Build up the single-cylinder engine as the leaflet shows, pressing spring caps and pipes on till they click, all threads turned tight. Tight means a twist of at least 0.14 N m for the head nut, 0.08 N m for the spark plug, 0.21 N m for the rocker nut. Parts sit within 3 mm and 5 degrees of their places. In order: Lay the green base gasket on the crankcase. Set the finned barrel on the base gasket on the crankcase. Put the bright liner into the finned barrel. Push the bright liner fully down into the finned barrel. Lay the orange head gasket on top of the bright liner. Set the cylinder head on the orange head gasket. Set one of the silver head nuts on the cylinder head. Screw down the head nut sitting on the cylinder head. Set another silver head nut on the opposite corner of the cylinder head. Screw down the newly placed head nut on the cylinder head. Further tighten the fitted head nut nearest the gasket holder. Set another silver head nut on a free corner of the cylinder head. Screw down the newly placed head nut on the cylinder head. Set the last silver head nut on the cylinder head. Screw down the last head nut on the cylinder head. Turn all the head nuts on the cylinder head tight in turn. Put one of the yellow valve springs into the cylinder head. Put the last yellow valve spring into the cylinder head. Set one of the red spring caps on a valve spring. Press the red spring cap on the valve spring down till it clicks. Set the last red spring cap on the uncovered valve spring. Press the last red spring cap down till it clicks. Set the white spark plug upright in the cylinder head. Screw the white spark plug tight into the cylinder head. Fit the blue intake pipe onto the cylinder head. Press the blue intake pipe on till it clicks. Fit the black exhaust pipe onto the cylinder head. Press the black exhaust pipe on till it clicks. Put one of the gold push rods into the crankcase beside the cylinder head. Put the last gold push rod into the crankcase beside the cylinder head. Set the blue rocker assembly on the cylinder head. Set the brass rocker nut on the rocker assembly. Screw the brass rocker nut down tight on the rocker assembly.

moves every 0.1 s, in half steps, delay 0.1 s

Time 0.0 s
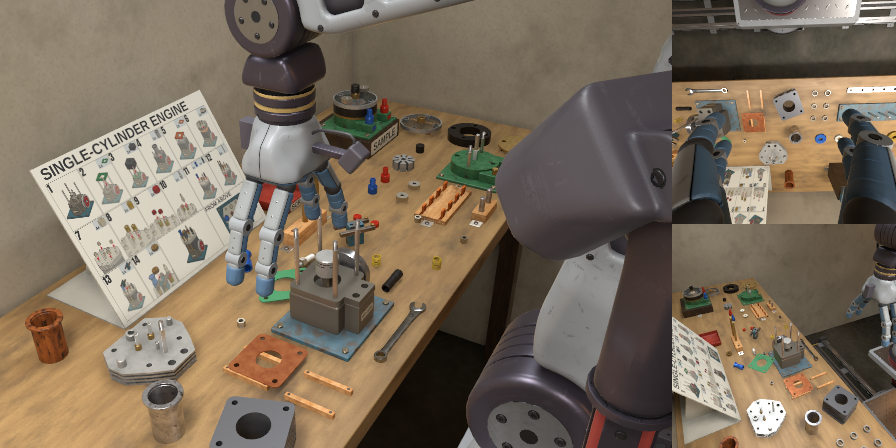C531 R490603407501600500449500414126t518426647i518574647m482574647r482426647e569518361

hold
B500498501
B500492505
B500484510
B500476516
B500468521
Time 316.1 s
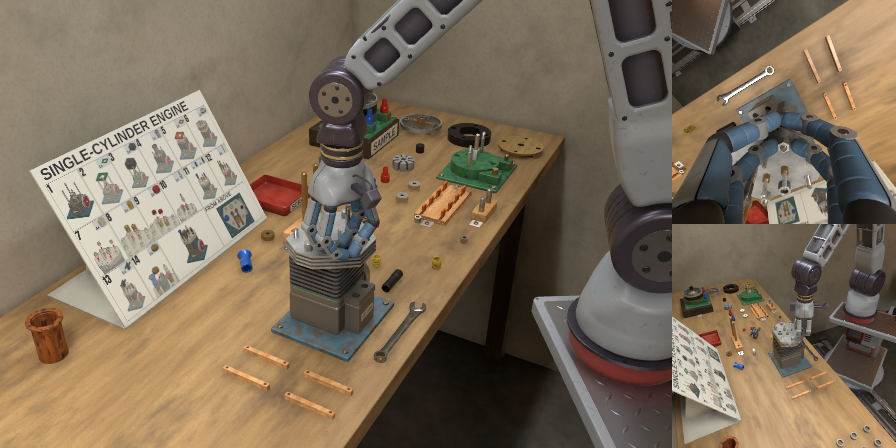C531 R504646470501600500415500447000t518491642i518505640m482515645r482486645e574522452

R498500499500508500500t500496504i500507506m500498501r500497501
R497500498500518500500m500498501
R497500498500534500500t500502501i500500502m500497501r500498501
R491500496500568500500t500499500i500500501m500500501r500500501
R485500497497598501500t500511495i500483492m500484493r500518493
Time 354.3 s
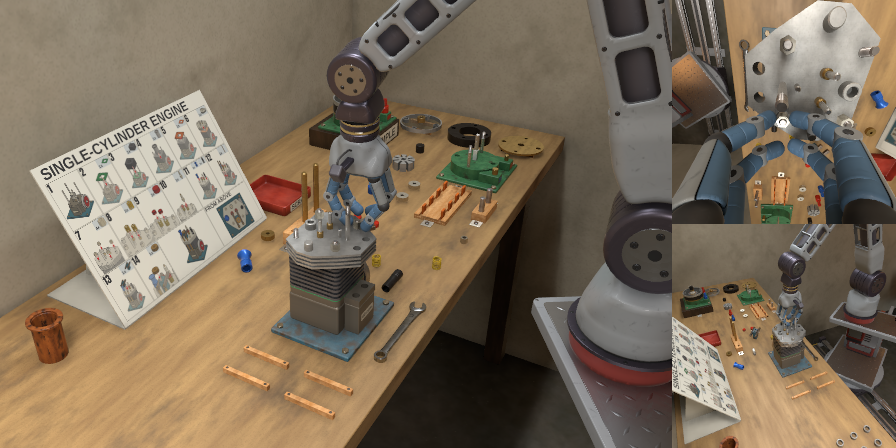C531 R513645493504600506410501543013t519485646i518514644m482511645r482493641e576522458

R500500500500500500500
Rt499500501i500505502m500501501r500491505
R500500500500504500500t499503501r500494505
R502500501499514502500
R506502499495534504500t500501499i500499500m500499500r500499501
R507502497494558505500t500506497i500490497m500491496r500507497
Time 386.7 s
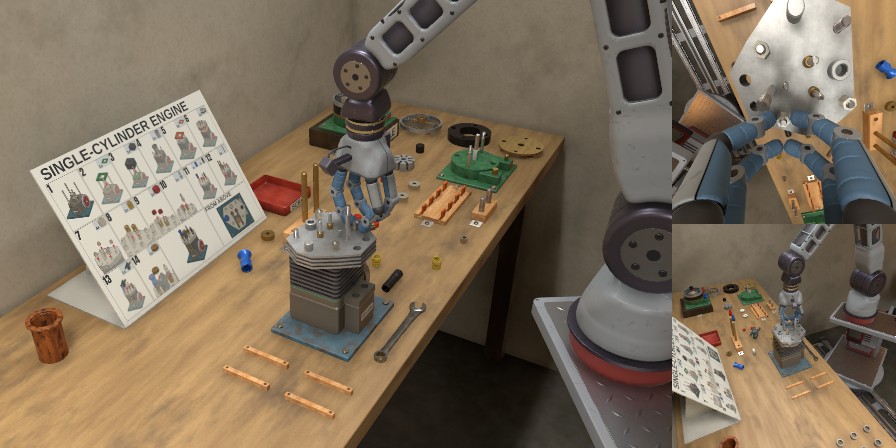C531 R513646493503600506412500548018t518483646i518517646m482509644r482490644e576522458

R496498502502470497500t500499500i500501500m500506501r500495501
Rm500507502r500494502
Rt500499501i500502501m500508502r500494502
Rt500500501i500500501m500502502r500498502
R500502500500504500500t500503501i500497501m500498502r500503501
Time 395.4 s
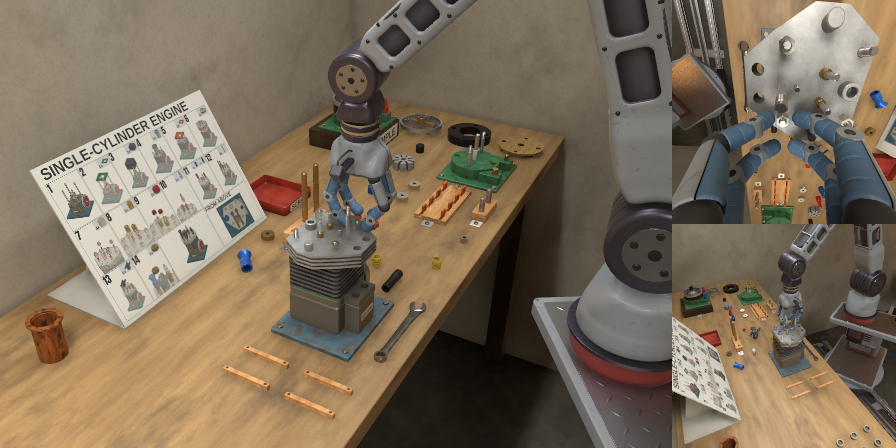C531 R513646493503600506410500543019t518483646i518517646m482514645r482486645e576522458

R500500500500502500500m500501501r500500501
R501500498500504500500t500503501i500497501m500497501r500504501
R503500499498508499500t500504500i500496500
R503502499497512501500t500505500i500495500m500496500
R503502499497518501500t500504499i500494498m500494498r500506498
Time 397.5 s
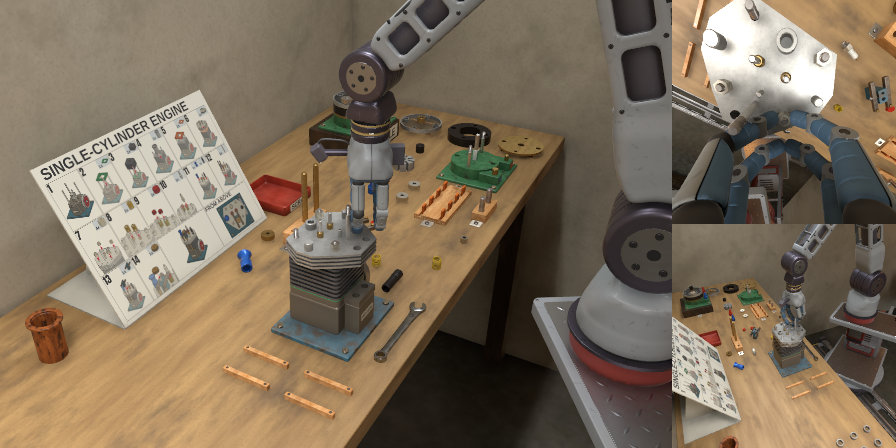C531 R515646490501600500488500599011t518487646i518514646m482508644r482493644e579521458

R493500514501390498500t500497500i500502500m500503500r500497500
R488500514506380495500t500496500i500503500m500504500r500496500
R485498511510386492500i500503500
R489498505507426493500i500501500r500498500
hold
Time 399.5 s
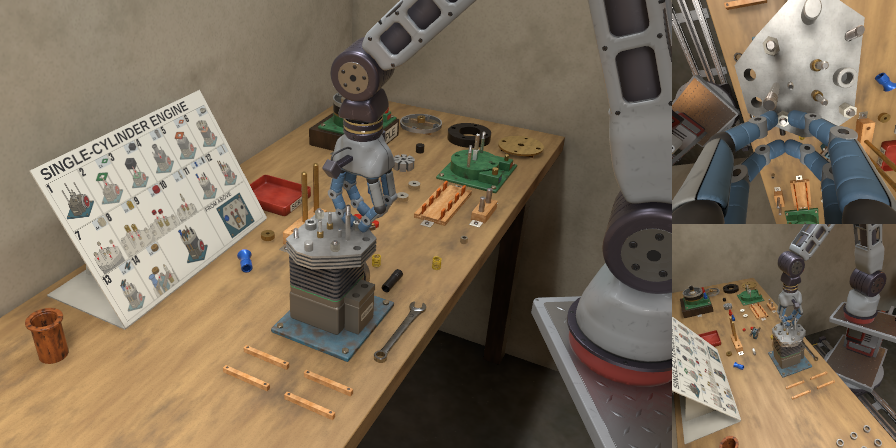C531 R514646492502600501435500576007t518488646i518511645m482506643r482495643e577522459

R509500484498618503500
R504500483499612502500i500478489r500517491
R501500488500574500500t500515494i500479490m500485493r500515492
Rt500512494i500482491m500488494r500512493
R501500498t500510495i500484493m500490495r500510495
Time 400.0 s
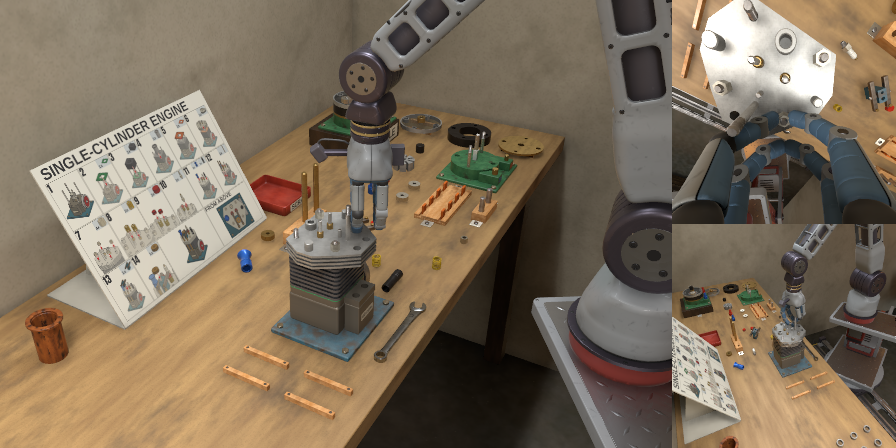C531 R515646489501600500505500600007t518488646i518512646m482506644r482495644e579521457

Rt501508496i500488495m500493497r500507497
Rt501507497i500489496m500495498r500505498
Ri500488495m500494497r500506497
R500500500500498500500t500504499i500494498m500497499r500504499
R500500500500494500500t499500500i500499500m500499500r500501500
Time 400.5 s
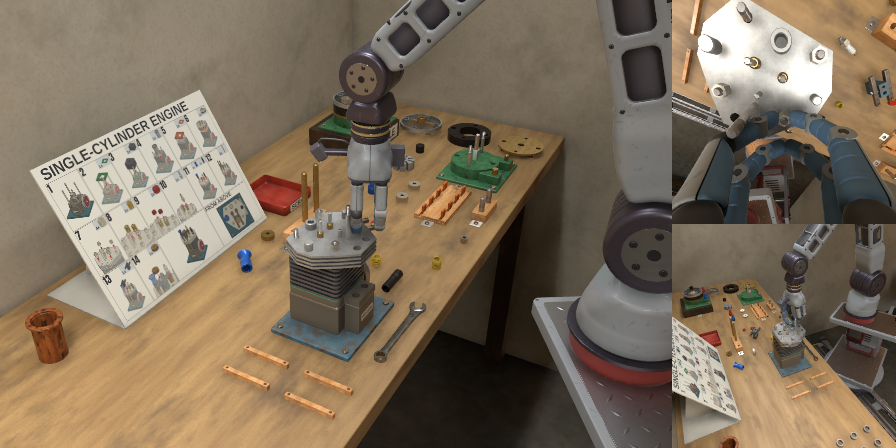C531 R515646489501600500504500600008t519488646i518512646m482507644r482495644e579521457

R499500504500478500500t499500500i500501500m500501500r500499500
R500500507500454500500t500499500
R498500511500426500500m500501499r500499499
R494500513500400500500t500499500i500501500
R490500515502384497500t500495499i500504499m500505500r500495500
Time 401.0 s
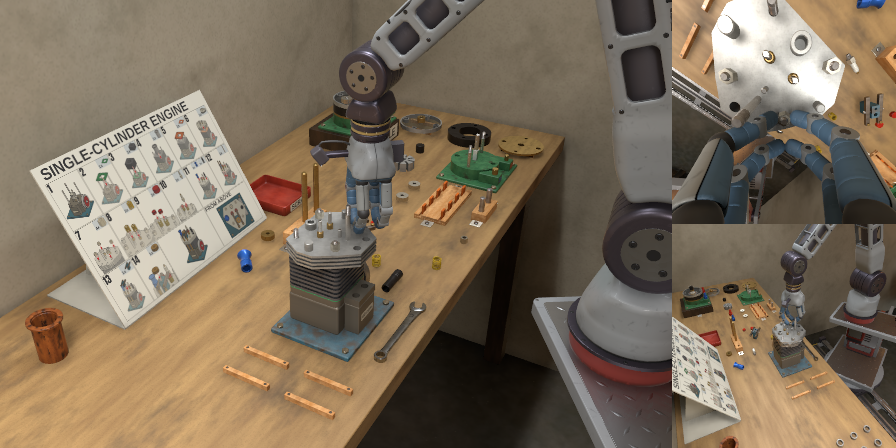C531 R515646491500600500455500589012t518486646i518515647m482508644r482493644e578521458

R486500513508378491500t500493500i500505500m500507502r500491502
R487498508511404491500i500504500m500508502r500490502
R493500503506450495500t500498501m500506502
R499500502m500504501r500495501
Rm500503501
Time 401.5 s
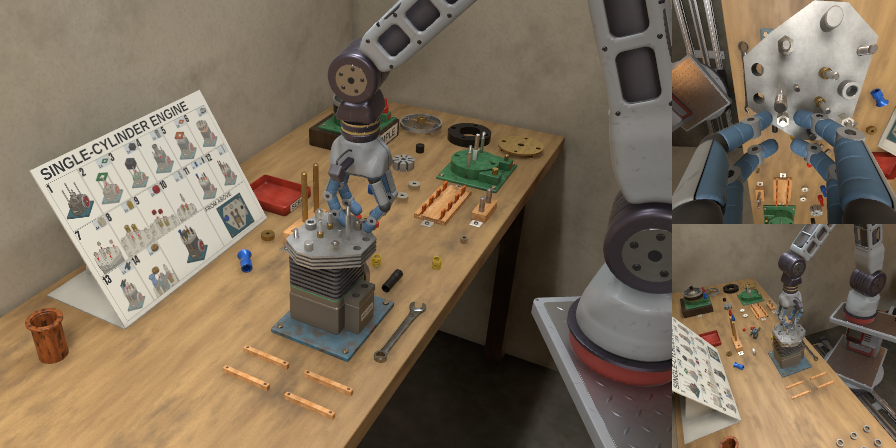C531 R513645493504600506410501543022t518480647i518519646m482517646r482483646e576522458

Rt500501500
R500502500500502500500t500503500i500497501m500498501r500503501
R500502500500506500500t500505500i500496500m500496500r500504500
R502502501499510502500t500505500m500495500r500505500
R503502499499514502500t500505500i500495500m500495500r500504500
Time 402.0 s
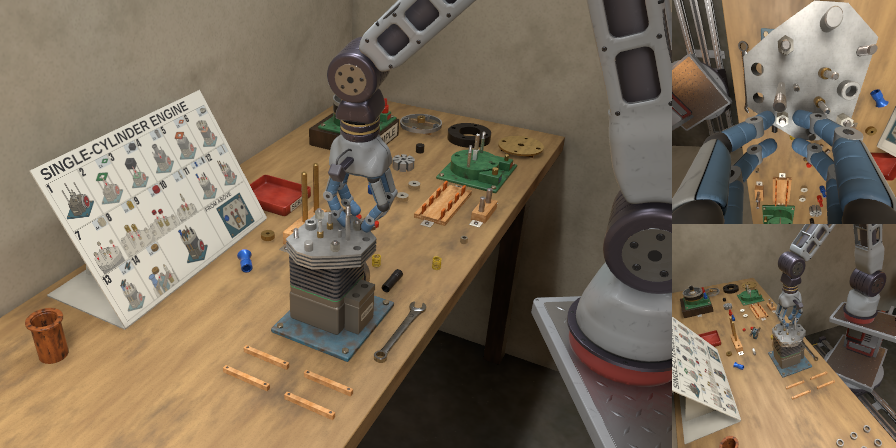C531 R513645493503600506411500546016t518485647i518516646m482515647r482485647e576522458

R503502499496524502500t500506498i500491497m500491497r500509497
R504502498495542504500t500512495i500483493m500483493r500518493
R508502496494568505500t500517492i500477488m500477488r500523488
R510502490495596507500i500480490m500483491
R509502484497614505500t500517492i500479490m500483491r500517491
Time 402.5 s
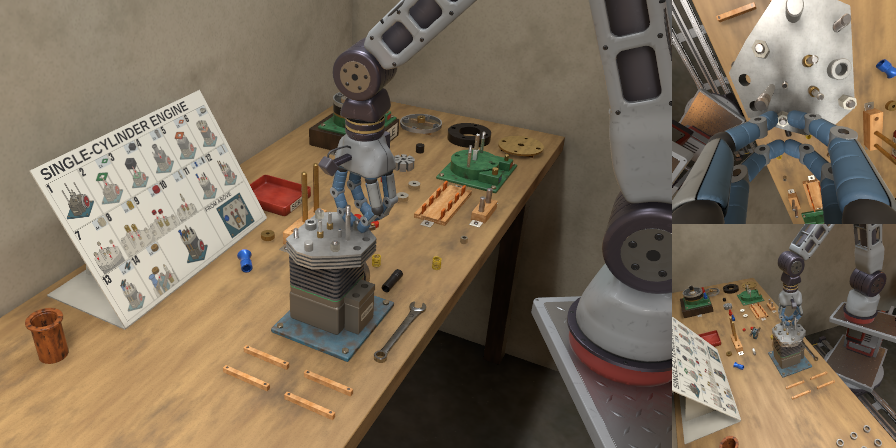C531 R515646491501600500452500588007t518488646i518511645m482506643r482495643e578521459

R505500482499620502500r500516492
R503500485500594500500t500516493m500484492
R500500493500548500500t501515493i500479490
R499500497500514500500t501514494i500480491m500486493r500515493
Rt500513495i500481492m500487494r500513494
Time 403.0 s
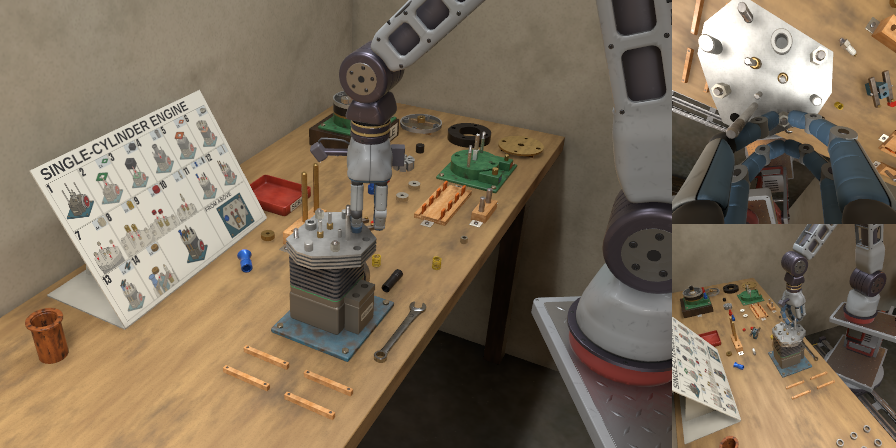C531 R515646489501600500505500600007t518488646i518512645m482506644r482495644e579521458

Rt500512495i500483493m500488495r500512495
R500500500500498500500t500506497i500491496m500494497r500506497
R500500500500492500500t500500499i500499500m500499500r500500499
R499500504500476500500t500499500i500500499m500500499r500500499
R500500507500456500500t500499500i500500499m500501500r500499500
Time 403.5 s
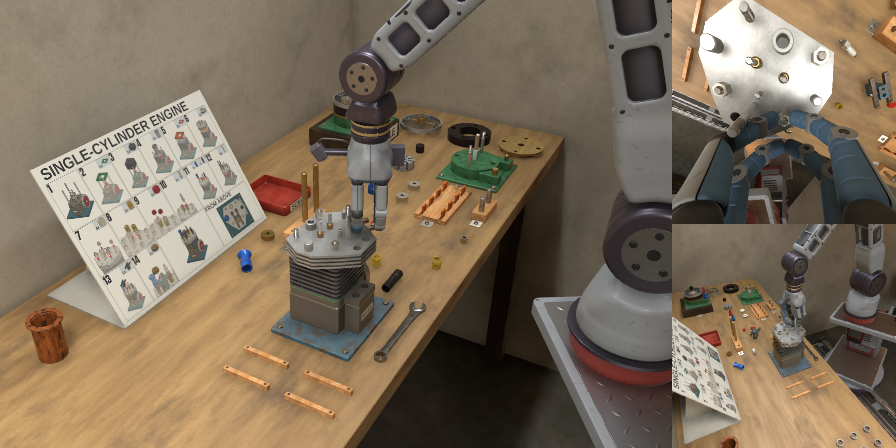C531 R515646490501600500493500600011t518487646i518514646m482507644r482493644e579521458

R498500511500428500500t500499500i500500499
R495500514500400500500i500501500m500501500r500499500
R490500515502382497500t500495500i500504500m500505500r500496500
R486498513508378491500t500494500i500505500m500508501r500492501
R487500508511404491500t500494500i500505501m500509502r500491502
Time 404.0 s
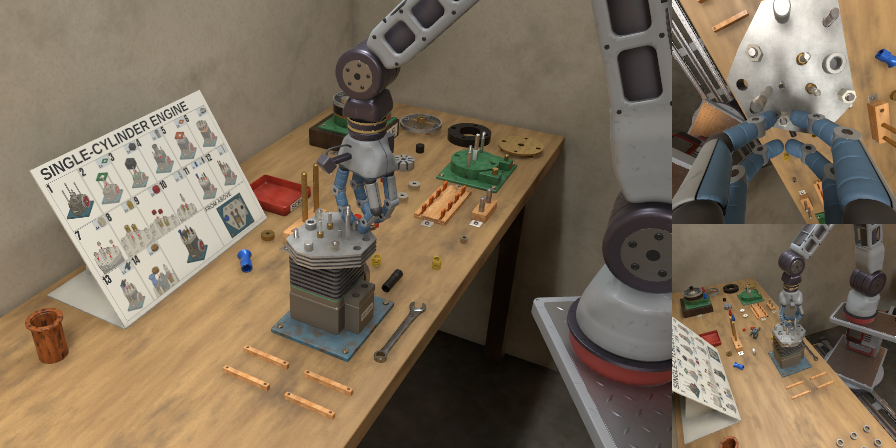C531 R514646493502600503421500562018t518483646i518517646m482511644r482490644e577522459

R493500503506450495500t500498500i500502501m500507502r500492502
hold
Rm500503501
hold
R500502500500502500500t500502500i500497500m500497500r500503500
R500502500500506500500t500504500i500496500m500495500r500504500
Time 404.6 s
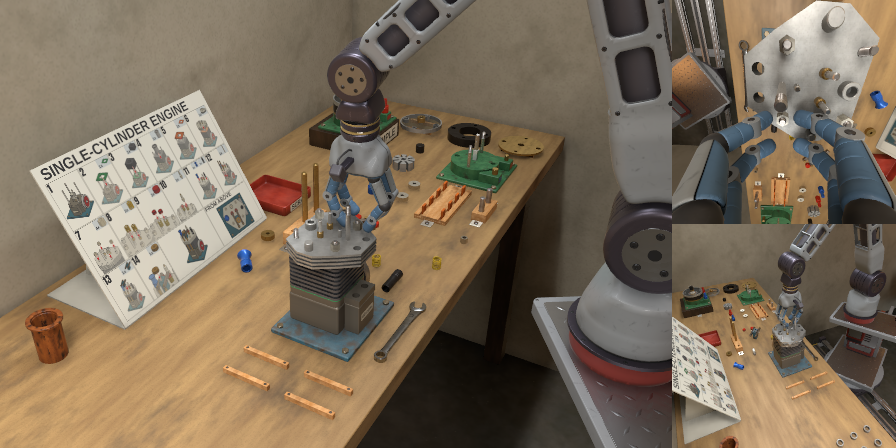C531 R513645493503600506410501543021t518481646i518518646m482518647r482482646e576522458

R503502499499510502500i500496500
R503502499497514501500t500504500i500496500m500496500r500504500
R504502498496524502500t500504500i500496500
R504502498495540504500t500503499i500495498m500494498r500505498
R509502494495566504500t500509496i500487494m500486493r500513494
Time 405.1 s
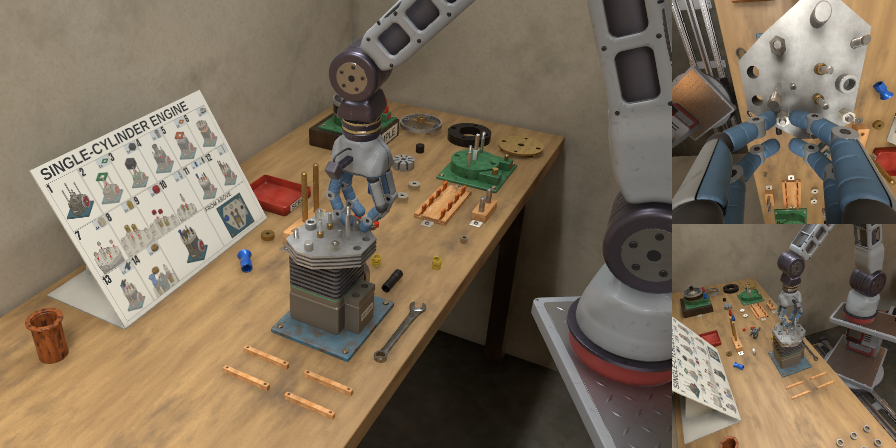C531 R514646493502600503420500560011t518486646i518513646m482512646r482488646e577522459

R510502490497596505500t500514493i500479490m500478489r500521490
R510502485497614505500t500515493i500479490m500481490r500519491
R507500483498620503500t500515493m500484492
R503500485499596502500t500514494i500479490
R501498491500550500500
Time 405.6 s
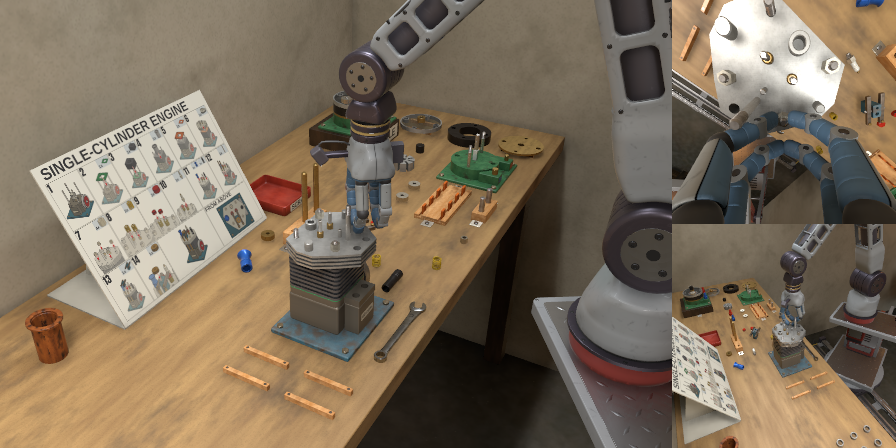C531 R515646489500600500503500600008t518488645i518512645m482505643r482494643e579521458

Rt501511495i500482492m500487494r500513494
Rt501513495i500480491m500485493r500515493
R500500500t501514494i500478490m500484492r500516492
R500500500500496500500t500507497i500489495m500492496r500508496
R500500500500492500500t499500500i500499500m500500499r500500499
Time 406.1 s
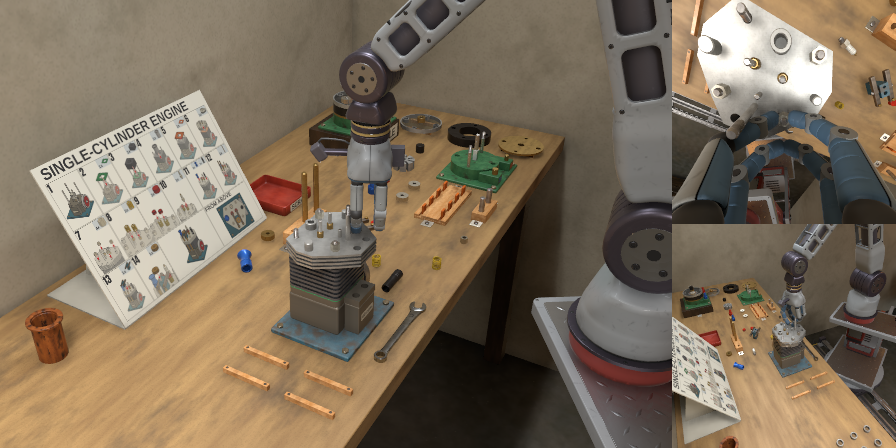C531 R515646489500600500504500600008t519488646i518512645m482505644r482494644e579521458

R501500503500478500500t499499500i500501500m500501500r500499500
R500500507500456500500
R498500511500428500500t500499500i500500499m500501500r500499500
R493500514500400500500t500499500i500501500
R490500515502382497500t500496500i500503500m500503500r500497500
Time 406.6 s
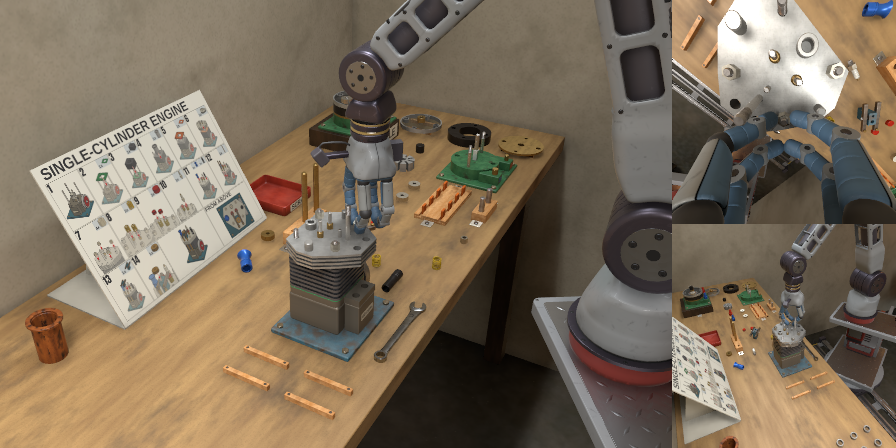C531 R514646491501600500446500584013t518486646i518515646m482507644r482492644e578521459

R486498513508378491500r500498500
R487498508511404491500t500498499i500501500
R493500503508450496500t500499500i500501500m500504501r500496501
R499500502m500505501r500495501
Rt500500501
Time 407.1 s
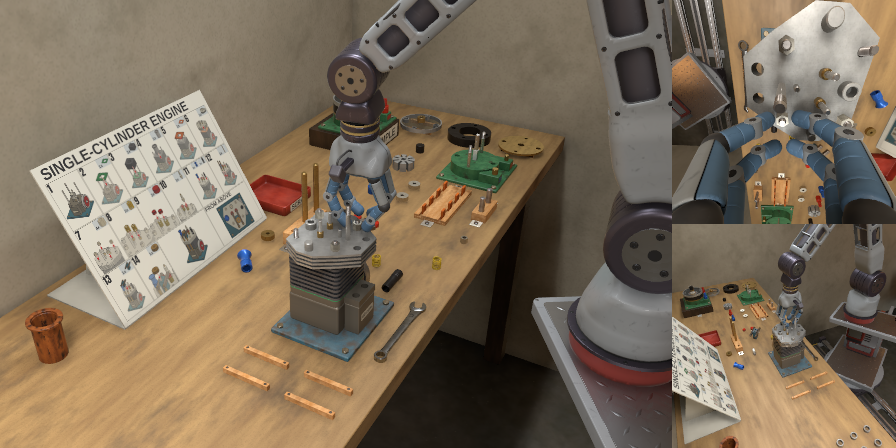C531 R513646493503600507410500543018t518482646i518517646m482512644r482487645e576522458

hold
hold
R500500500498504499500t501500501i500500501m500502502r500498502
R500502500498508499500t501504501i500497501m500499502r500501502
R502502501499512502500t501505500
R503502499498518503500i500496500m500497500r500504500
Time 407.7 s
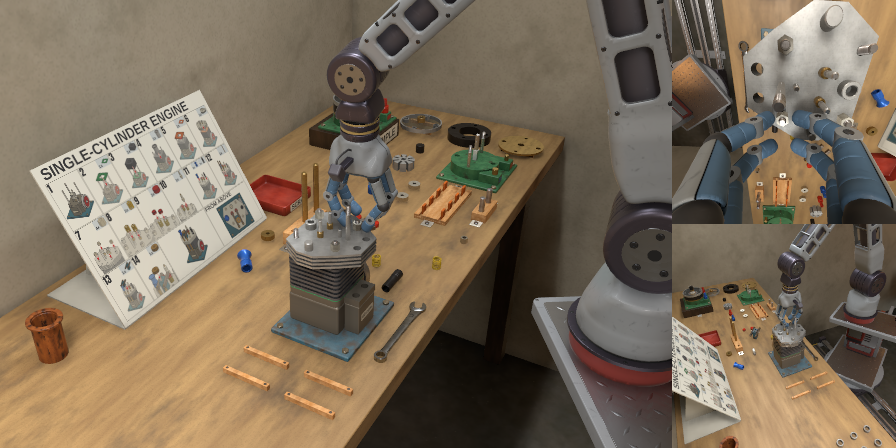C531 R513645493504600505412501547014t518485647i518515647m482514647r482485647e576522459

R504502498495532504500t500507498i500491497m500491497r500509497
R505504496495552504500t500512494i500483492m500483492r500517492
R508502491495582504500t500517491i500478488m500478488r500522488
R509502487497606505500t500516492i500480490m500484491r500516491
R509502484499620504500t500515494i500482492m500487494r500513494
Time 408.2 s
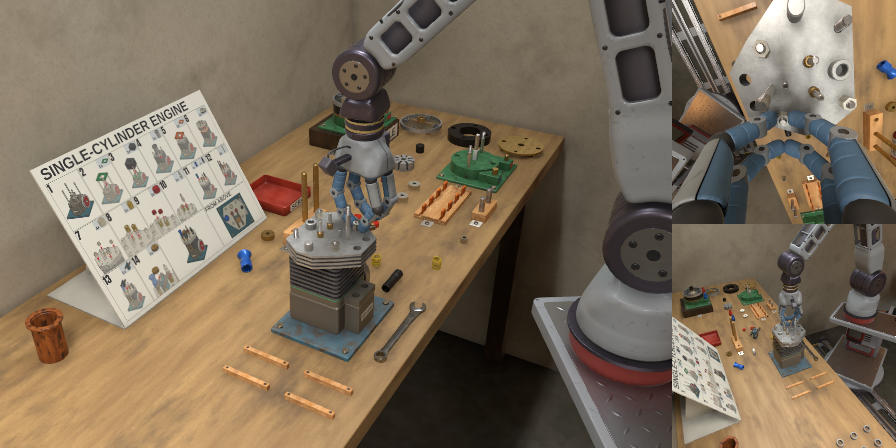C531 R514646492502600500443501582007t519488646i518511645m482505643r482494643e578522459

R509500484499614502500t500514494i500480491m500485493r500515493
R507500490500574500500t500514494i500478490m500484492r500516492
R506500495500530500500i500478489
hold
Rt500514494i500479490m500485493r500515493
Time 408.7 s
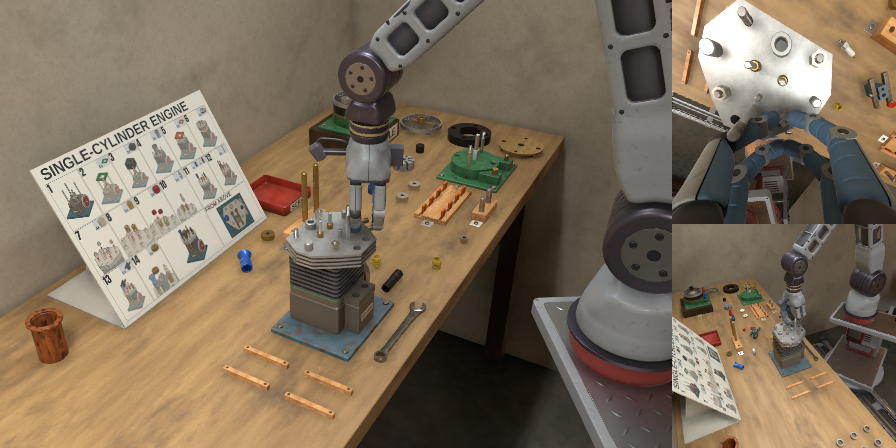C531 R515646489500600500505500600007t518489646i518512646m482505643r482494643e579521457

Rt500510496i500484493m500489495r500511495
R504500501499496497500t500503499i500494498m500496499r500504499
R504500501499488497500t500499500i500501500m500500499r500500499
R504500505498466499500m500501500r500499500
R502502508498442499500t500499499
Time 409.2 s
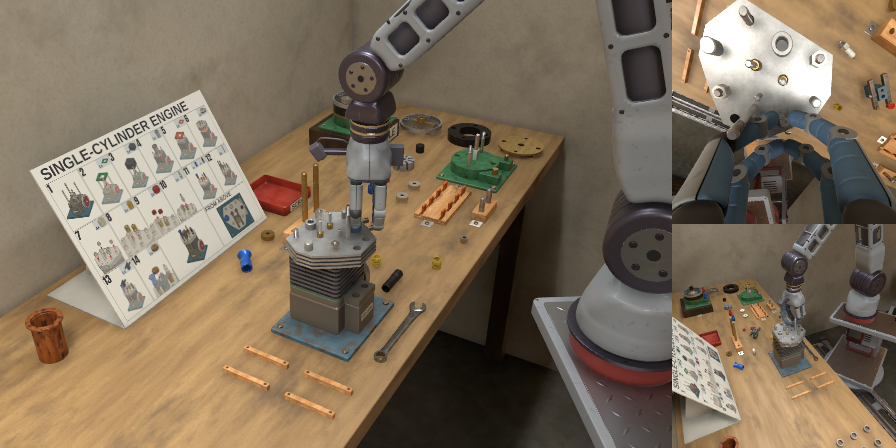C531 R515646490500600500493500600011t519487646i518514646m482507644r482493644e579521458

R496502512501412498500i500500499m500501500r500499500
R493500514501390498500t500498500i500502500m500502500r500498500
R490498515506378495500t500497500i500505500m500504500r500497500
R488498511511384491500t500496500i500503500m500503500
R489498505510426492500t500498500r500498500
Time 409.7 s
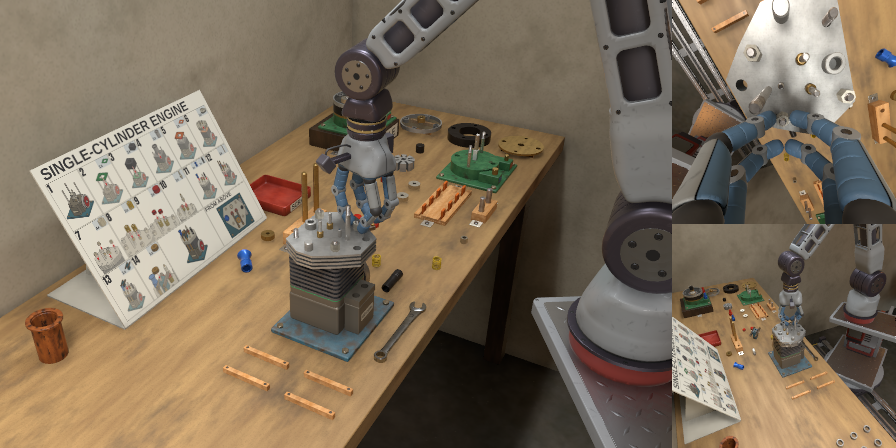C531 R514646493502600503422500562016t519484646i518516646m482509644r482491644e576522459

R494500501502472497500i500501500m500505501r500495501
Rr500495501
Rm500505502r500495502
Rt500500501i500500501r500498502
R502500501500504500500t500503501i500497501m500499502r500501502
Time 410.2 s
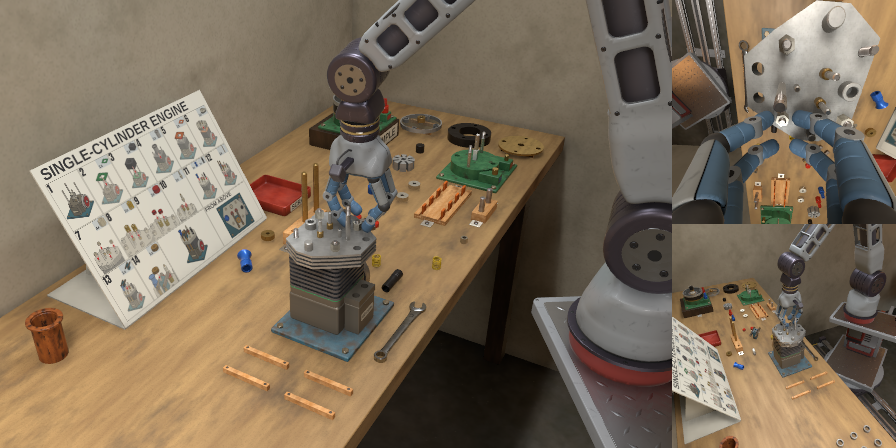C531 R513646493504600506410501543019t519482646i518517646m482515645r482485645e576522459

R503500499500508500500t500504501m500497501r500503501
R503502499499512502500t500505500i500496500
R503502499499516502500t500504498i500495498m500495498r500506498
R504502498496532502500t500510496i500485494m500486494r500515494
R505502496495552504500t500516492i500478489m500478489r500523488
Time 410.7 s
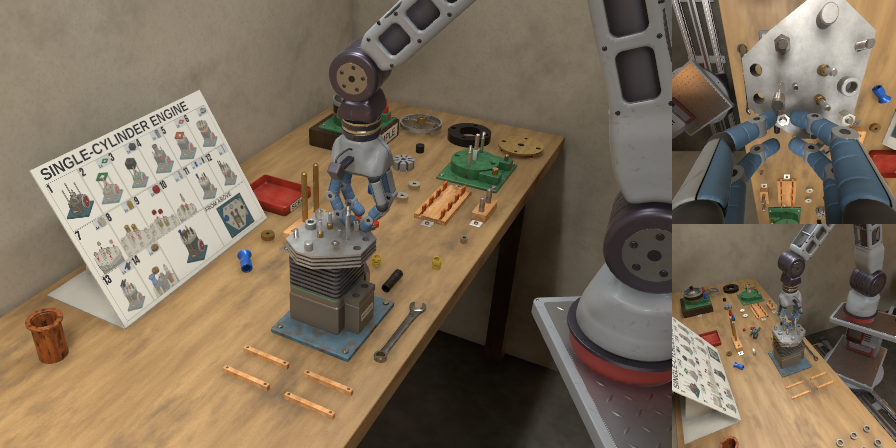C531 R513645493503600504415500552011t519486646i518513646m482511646r482489646e576522459

R508502491494582505500t500512495i500485493m500487494r500514493
R509502487495606507500i500486494r500511495
R509500484498618503500
R506500485499614502500t500509497i500489496m500493497r500507497
R505500489500574500500t500509496i500487495m500491496r500509496
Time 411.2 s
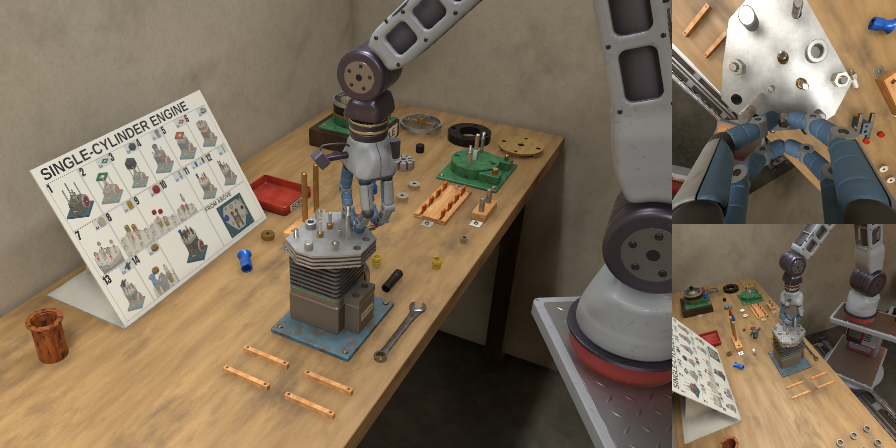C531 R515646490500600500482500598006t519489645i518511645m482506644r482495644e578521458

Rt500510496i500485494m500489495r500511495
Ri500484493
Ri500483492m500488494r500512494
Rt500508497i500487495m500491496r500509496
R506500499499498497500t500503499i500496499m500497499r500503499
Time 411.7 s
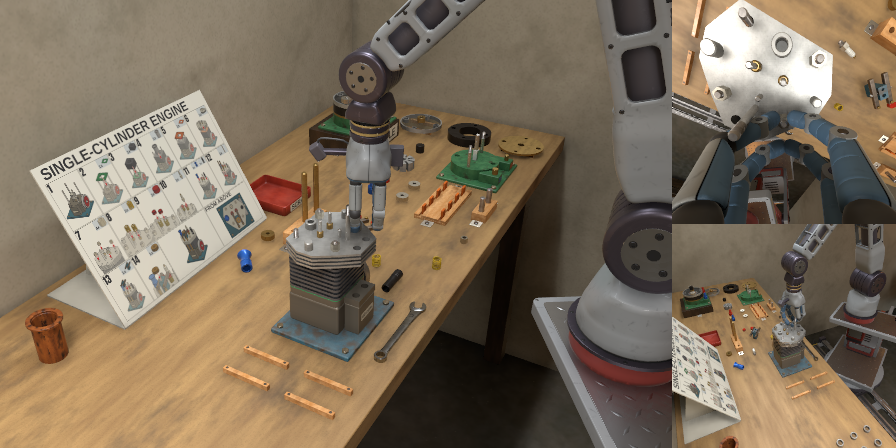C531 R515646489500600500504500600006t518489646i518511646m482506644r482495644e579521458

R506500502499488497500t500499500i500501500m500501500r500499500
R504500505499466497500
R503500509500442500500t500499500i500501500m500501500r500499500
R498502513500412500500m500501500r500499500
R494500515501390498500t500498500i500503500m500503500r500497500
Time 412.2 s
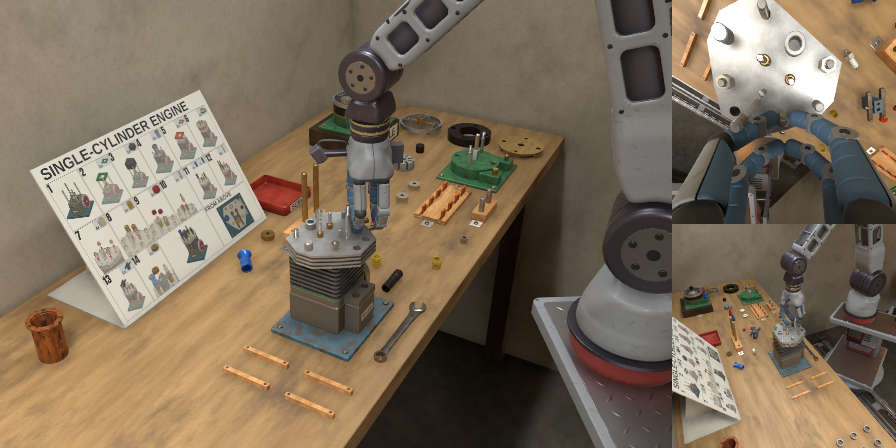C531 R515646491500600500465500594012t519486646i518514646m482508644r482493644e579521458

R488500514506378492500t500495500i500505500m500507501r500492501
R488498511511386491500t499494499m500508501r500491501
R489500505509426494500t500496500m500508502r500492502
Rr500495501
R499500502501496498500t500500501r500497501
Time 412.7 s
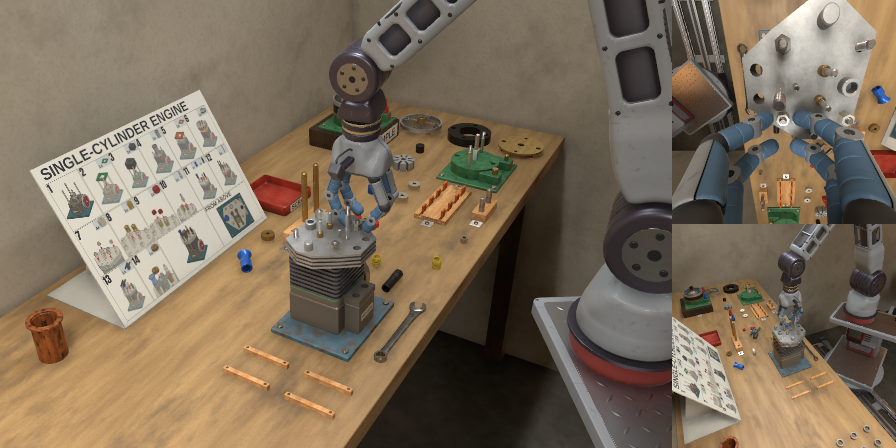C531 R513646493503600506410500543021t518480646i518518646m482517646r482483646e576522458

R500500500t500501501m500502501
R500500500500500500500
hold
Rr500499500
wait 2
R500502500500504500500t500504500i500498501m500496500r500503501
R500502500500508500500t500506500i500496501m500495500r500504501
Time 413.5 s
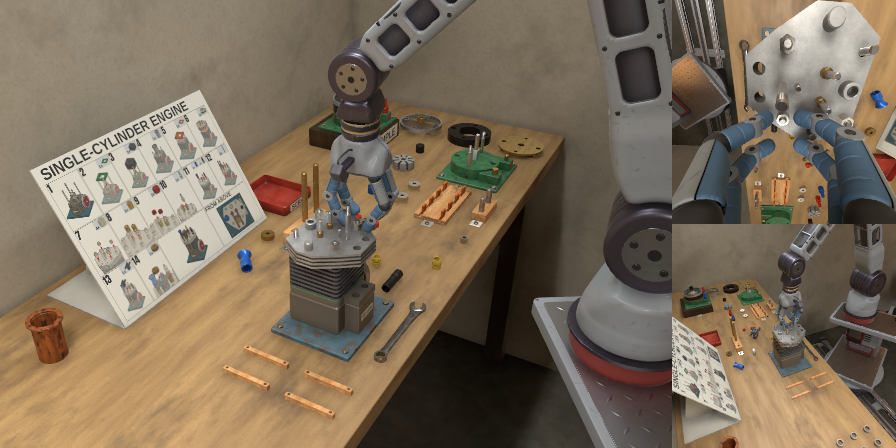C531 R513645493503600506410501543021t518481647i518518646m482518647r482481646e576522458

R500502500499512502500m500495500r500505500
R501504498499518502500t500503499m500498499r500503499
R504504498496532502500t500508497i500490496m500490496r500511496
R507504497494552505500t500509496i500489495m500489495r500512495
R510502492494582505500t500509496i500489495m500489496
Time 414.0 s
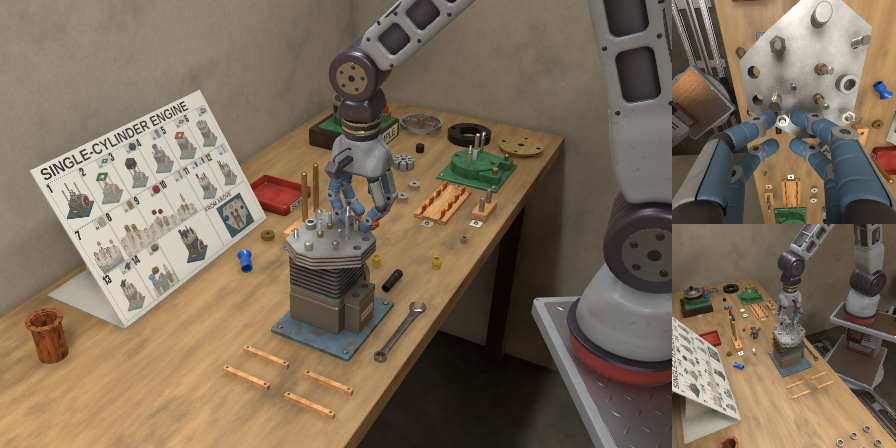C531 R513646493503600503420501560010t518486646i518513646m482510645r482489645e577522459

R511502488497606505500t500509497i500489496m500492498r500508497
R507502483498618503500t500510496i500488495m500493497r500507497
R504500483499614502500m500493497r500508497
R502500489500574500500t501508497i500490496m500495498r500505498
Rt500508497i500488495m500493497r500507497
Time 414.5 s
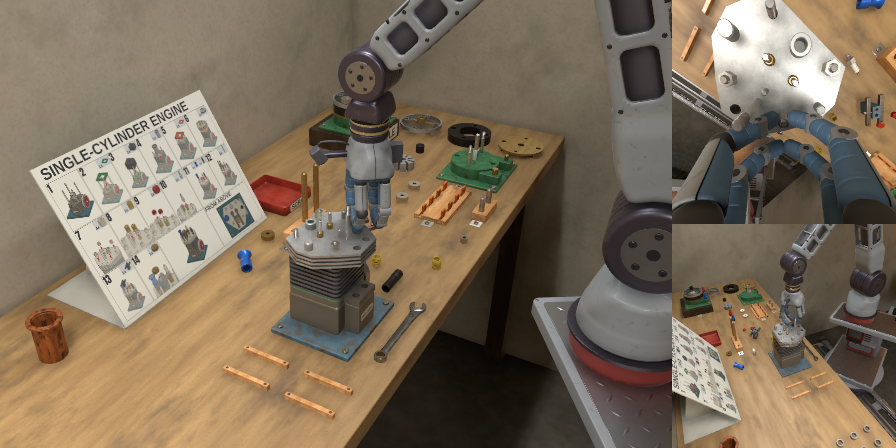C531 R515646489500600500502500600007t518488646i518512645m482506644r482494644e579521458

Rt500509496i500486494m500492496r500509496
Rt500511495i500485493m500490495r500510495
Rt500508496i500488495m500492496r500508496
Rt500503499i500496499m500497499r500503499
Rt500499500i500501500m500501500r500499500
hold
Rt500499500i500501500m500501500r500499500
Rt500499500m500501500r500499500
